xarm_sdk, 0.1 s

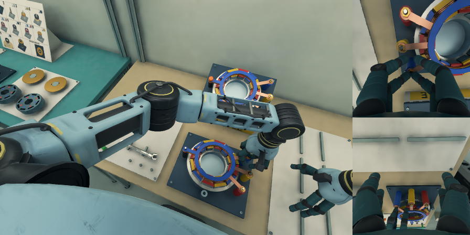R 350 -291 987, 0 26 -97, -100 1 0, 112, tips 19 -66 132, 19 66 131, -19 66 131, -19 -66 131. L 391 -136 977, -8 0 -100, 10 100 0, 8, tips 18 12 131, 19 -12 131, -19 -8 129, -19 8 129. Base. Camera 118 24 1531, 51 21 -83, 38 -93 0
right.set_servo_cartesian([350.3, -290.6, 987.0, 179.9, 14.9, -90.6])
right.set_gripper_position(850)
right.move_thumb(18.9, -66.4, 131.5)
right.move_index(18.6, 65.7, 131.4)
right.move_middle(-18.6, 65.7, 131.4)
right.move_ring(-18.6, -65.9, 131.1)
left.set_servo_cartesian([391.2, -136.3, 977.3, -179.8, -4.8, 174.4])
left.set_gripper_position(58)
left.move_thumb(18.5, 12.1, 131.1)
left.move_index(18.6, -11.8, 131.0)
left.move_middle(-18.6, -8.1, 129.3)
left.move_ring(-18.6, 7.5, 128.9)
base.move(0.0, 0.0, 0.0)

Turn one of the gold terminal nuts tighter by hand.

right.set_servo_cartesian([350.9, -290.7, 986.9, 179.9, 14.8, -90.6])
right.move_thumb(19.0, -66.3, 131.6)
right.move_index(18.6, 65.6, 131.5)
right.move_middle(-18.6, 65.6, 131.5)
right.move_ring(-18.6, -66.6, 131.2)
left.set_servo_cartesian([392.2, -131.2, 973.7, -180.3, -5.1, 161.5])
left.set_gripper_position(62)
left.move_thumb(18.5, 12.2, 131.2)
left.move_index(18.6, -12.1, 131.1)
left.move_middle(-18.6, -14.6, 132.4)
left.move_ring(-18.6, 11.0, 130.9)
base.move(-0.1, 0.0, 0.0)
